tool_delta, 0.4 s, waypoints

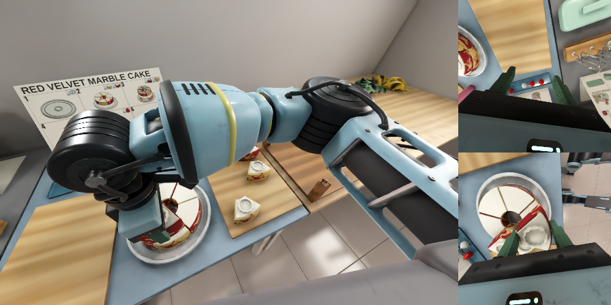R -143 330 117, 0 100 -1, 41 -1 -91, 59. L -496 232 137, 0 100 0, -99 0 13, 75. Base. Camera 459, 0 72 69, 100 0 0

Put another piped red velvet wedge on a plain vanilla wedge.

R500491542500500501495 L500500500500500500500 B500500500
